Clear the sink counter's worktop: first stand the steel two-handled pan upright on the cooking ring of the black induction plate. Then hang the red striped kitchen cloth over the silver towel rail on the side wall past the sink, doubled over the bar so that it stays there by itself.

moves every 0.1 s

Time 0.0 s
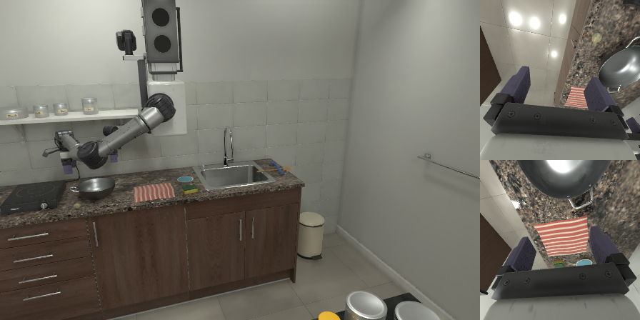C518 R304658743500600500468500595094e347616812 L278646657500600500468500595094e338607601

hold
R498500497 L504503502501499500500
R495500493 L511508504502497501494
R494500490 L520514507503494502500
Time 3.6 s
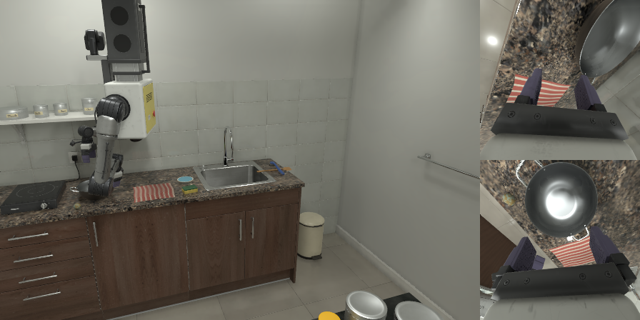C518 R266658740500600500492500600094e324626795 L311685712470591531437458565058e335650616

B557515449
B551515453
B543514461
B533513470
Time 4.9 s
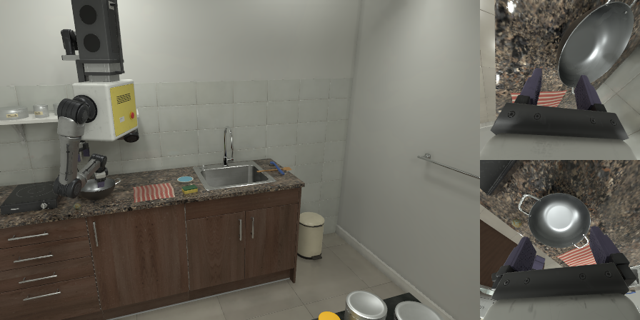C518 R250658747500600500511500599094e318626791 L290685711477591535450458575058e296650613

L498513505500500500491
L497521508
L496527510500500500494
L496527511e500499512
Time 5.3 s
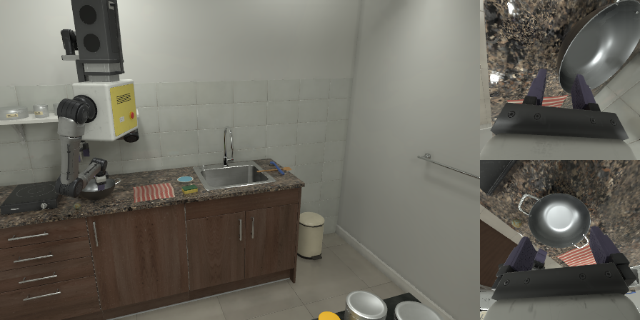C518 R250658747500600500511500599094e318626791 L288692713477591535450458575045e298650616

L496525510500500500493e498499512
L495524509e499499512
L495523508500500500497
L495518507
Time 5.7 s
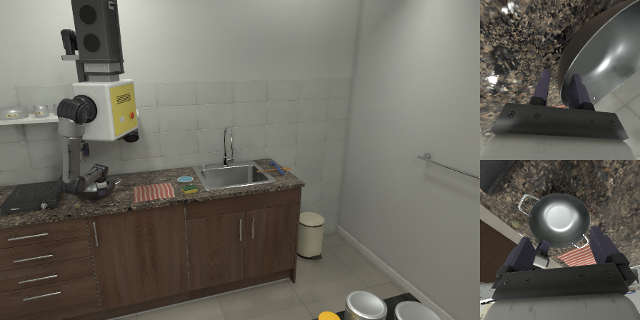C518 R250658747500600500511500599094e318626791 L286705718476591535450458575033e297650621

L496513506
L498507503
hold
L500500500
L500500500500500500467
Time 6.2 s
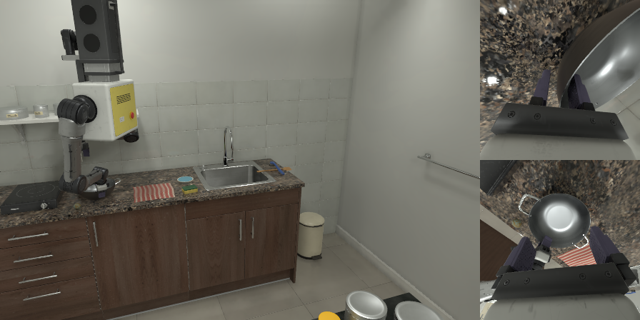C518 R250658747500600500511500599094e318626791 L285708720477591535450458575033e298650623

hold
hold
hold
hold
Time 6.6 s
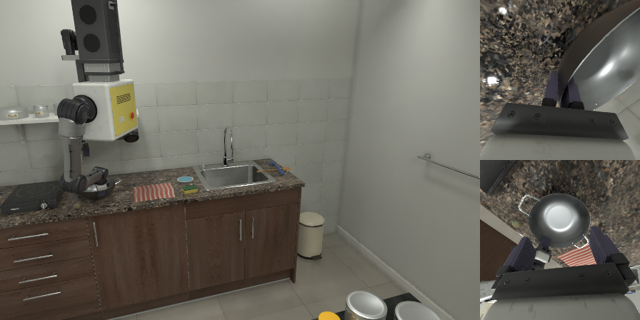C518 R250658747500600500511500599094e318626791 L285708720476591535450458575008e298650623

hold
hold
hold
hold
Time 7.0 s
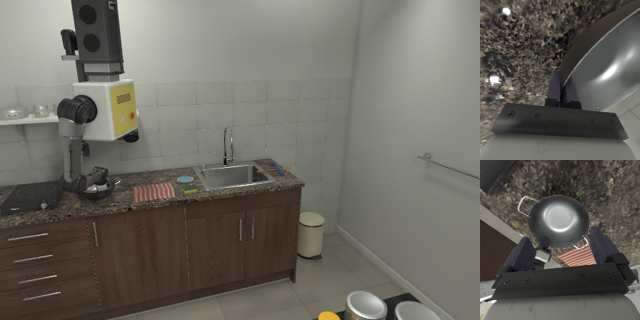C518 R250658747500600500511500599094e318626791 L285709719478592533449460576006e298649624

hold
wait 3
L499497501
L499496501
hold
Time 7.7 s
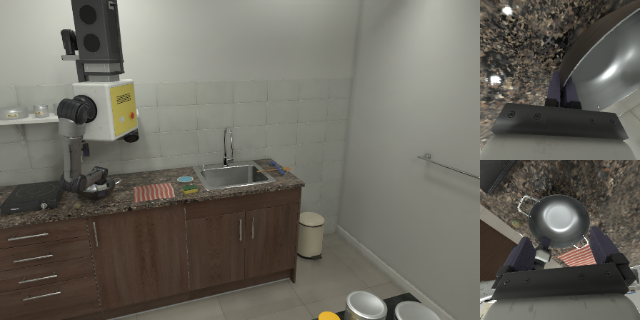C518 R250658747500600500511500599094e318626791 L285709719478592533449461576006e297649624

hold
hold
L500490501
L499481501
L498472501504500503500e495500491
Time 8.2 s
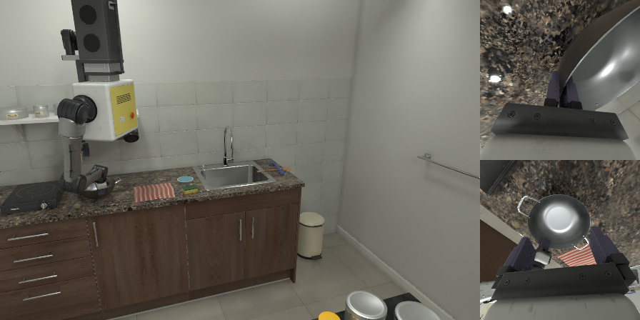C518 R250658747500600500511500599094e318626791 L285705719478592533449461576007e297649624

L495466501505500503500e492499490
L489458500505500503500e489498490
L483456498e486497492
L478462498e484496493
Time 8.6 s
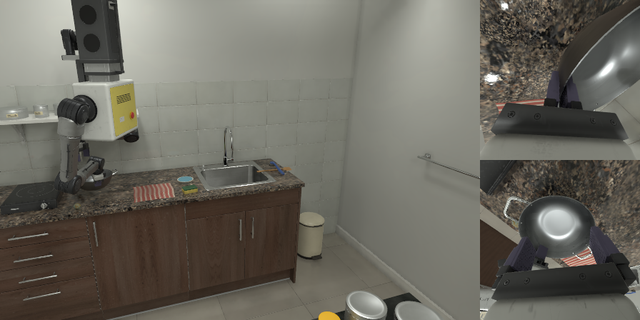C518 R250658747500600500511500599094e318626791 L281689719477591535449458575007e292648621

L477471497e484496494
L481479498
L487486499
L494492500
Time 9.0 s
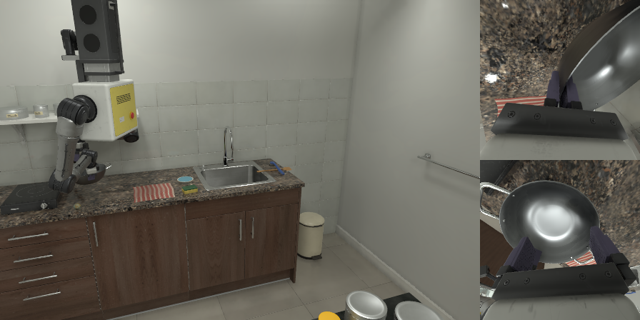C518 R250658747500600500511500599094e318626791 L274681718477591535449458575007e287647620

hold
L499497500
hold
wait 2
L500499501
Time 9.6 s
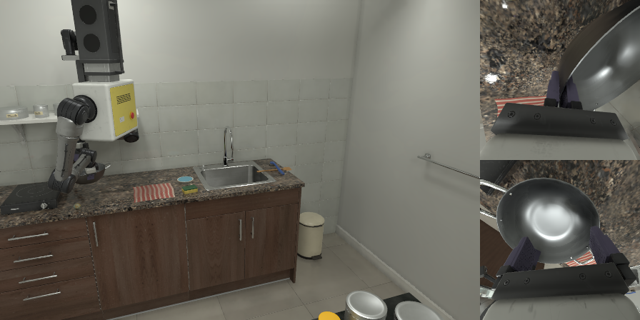C518 R250658747500600500511500599094e318626791 L273680718477591535449458575007e286647620

L499500501
hold
L499497500504500503500
hold
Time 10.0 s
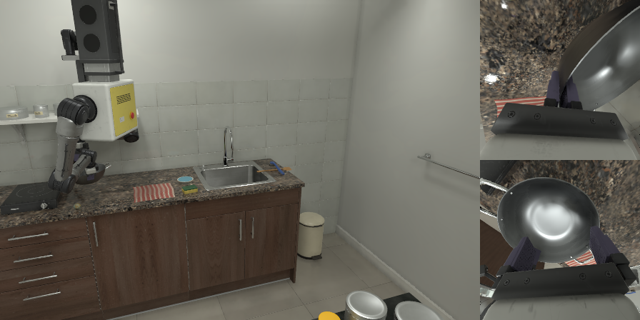C518 R250658747500600500511500599094e318626791 L273681718476590536450457575007e287647620

L500498500
L497498501
L489497499
L477497497503500503500
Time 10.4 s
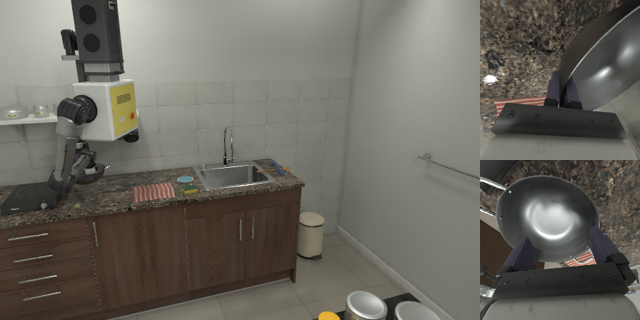C518 R251658747500600500511500599094e318626791 L271681717476590536450457575007e286646619

L465498494503500503500e481493493
L457497493
L450496492
L447498491
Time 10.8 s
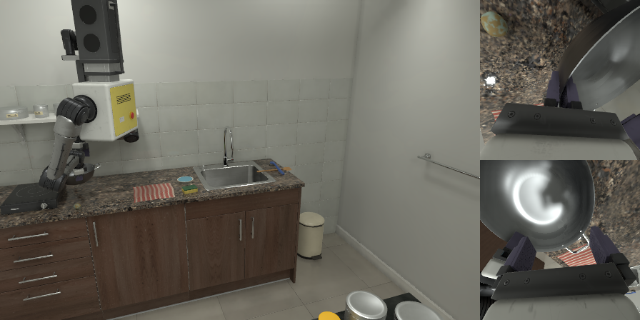C518 R250658747500600500511500599094e318626791 L254681714476590537451456575007e277643617

L446497491e475486495
L446496491502499502500e474485497
L446496491e477486499
L447498490e480487500
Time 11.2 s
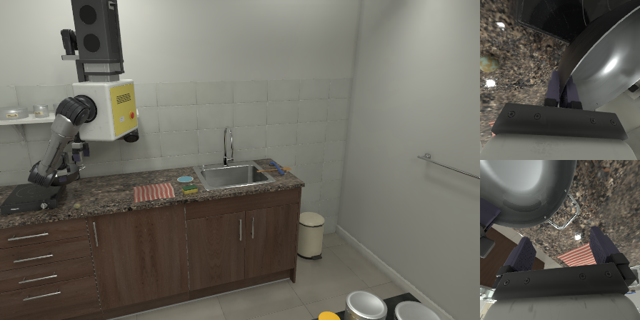C518 R250658747500600500511500599094e318626791 L233681711477590536450457575007e266636616

L447497490e480487502
L447497491e480486504
L448497491
L454499492
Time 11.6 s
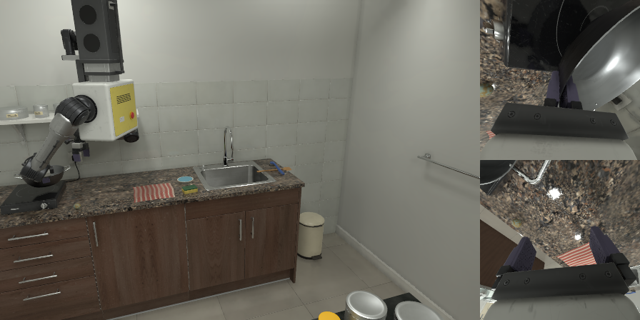C518 R250658747500600500511500599094e318626791 L208681707477590536450457575007e257629618

L465505494
L476511496
L485515498502500502500
L492516499
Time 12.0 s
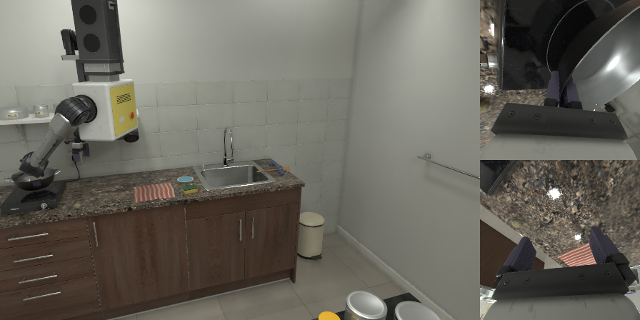C518 R250658747500600500511500599094e318626791 L196687704477590536450457575007e254626624

L496515500
L499511501
L499504501
L499499501
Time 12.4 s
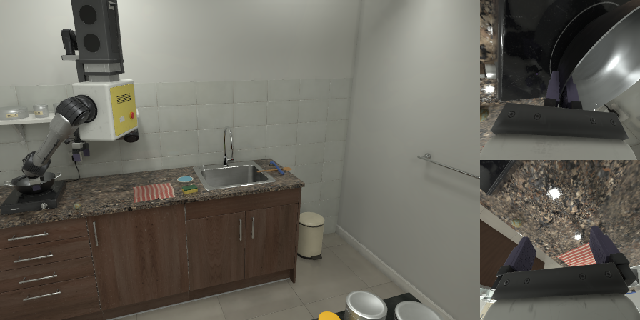C518 R250658747500600500511500599094e318626791 L196692704476590536450457575007e255626627

hold
hold
L499500501501500501525
hold
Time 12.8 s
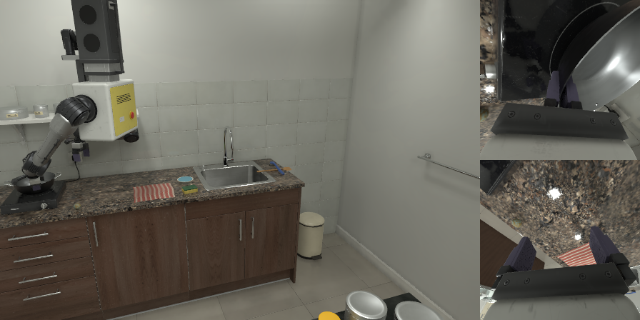C518 R250658747500600500511500599094e318626791 L196692704477591535450458575007e255626627

hold
hold
hold
hold
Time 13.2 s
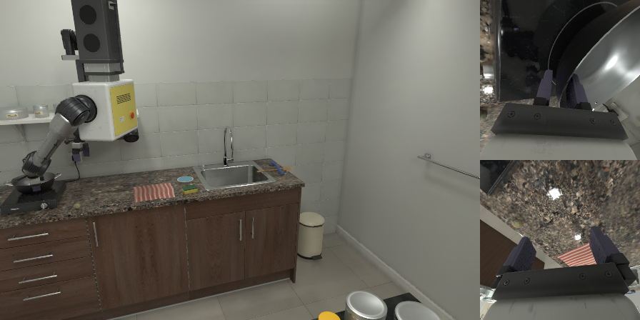C518 R250658747500600500511500599094e318626791 L195692705476590536450456575031e255626627

hold
L500500500500500500500
L501497499500500500503
L503490496
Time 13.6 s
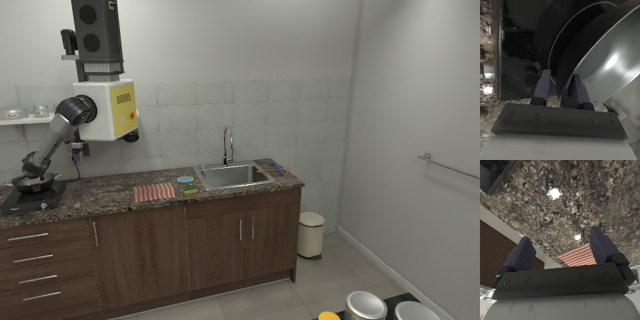C518 R250658747500600500511500599094e318626791 L196691704476590537450456575032e255626626

L506481492499500500508
L509472488e495500471
L515470487498501499503
L524478487495504497500
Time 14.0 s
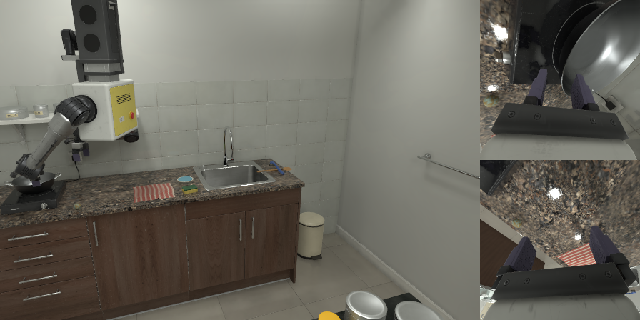C518 R250658747500600500511500599094e318626791 L201680699477591534451458577043e254627615

L533490491491507495503
L540503494488509494500
L544510496487510494500
L546514496487510493500e504504503
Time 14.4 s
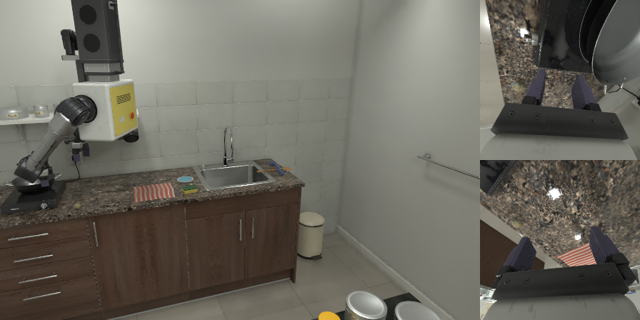C518 R250658747500600500511500599094e318626791 L218681696488597521459476588046e256628612

L545515496487510493504e504503505
L543514496487510494500
L539512497488509494500
L529509498491507495500
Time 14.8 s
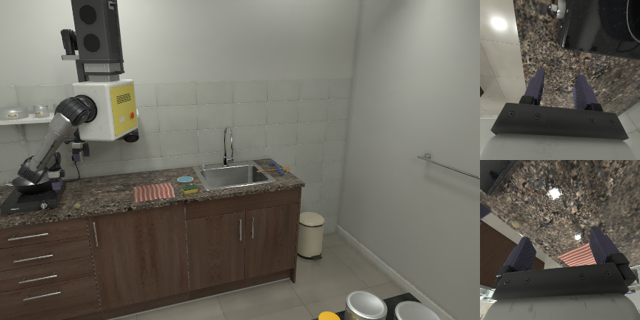C518 R250658747500600500511500599094e318626791 L236686695498600504470496595050e258630614

L517506499495504497500
L508503499
L502500500
hold
hold
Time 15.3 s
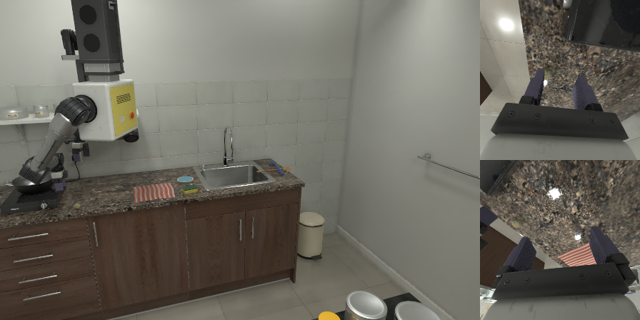C518 R250658747500600500511500599094e318626791 L239687694500600501473499596050e259631615

B498500500
B494498500
B488494501
B481491501
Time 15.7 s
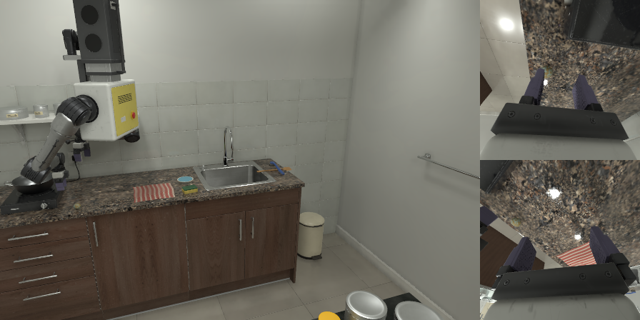C518 R253658747500600500510500599094e320626792 L241687695500600501472499596050e262631616

B473488502
L501501499499500500500 B467485502
B461482502
L501500501 B455480502
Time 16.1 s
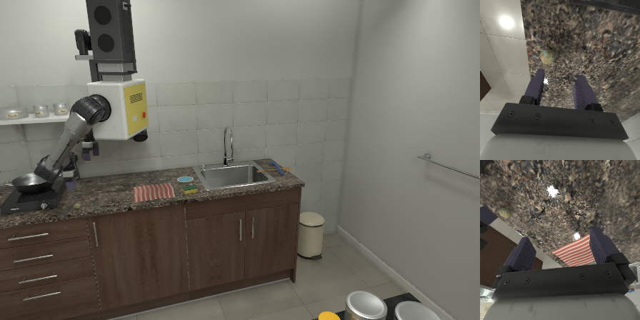C518 R266658752500600500510500600094e334626796 L255687699500600501472499596050e276631621

B450477503
B446475503
B442475503
B439473503
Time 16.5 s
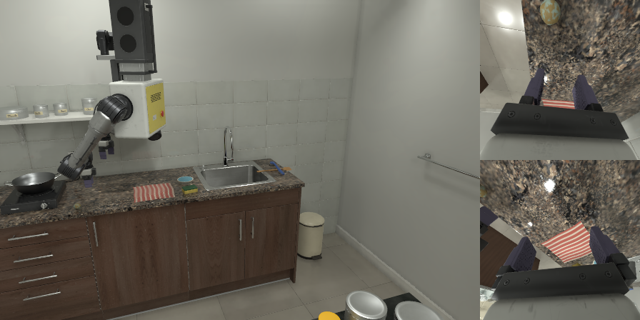C518 R290658759500600500509500600094e357626804 L279687707500600501471499596050e301631628

B437472504
B435472504
B435472503
B435472503
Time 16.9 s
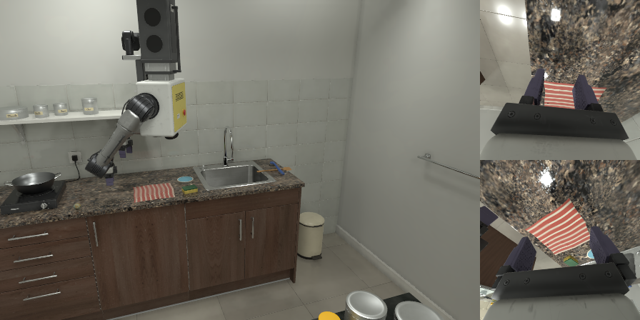C518 R318658768500600500508500600094e385626814 L308687715500600500470500595050e331631637

B436472503
B438473504
B440475504
B444477503
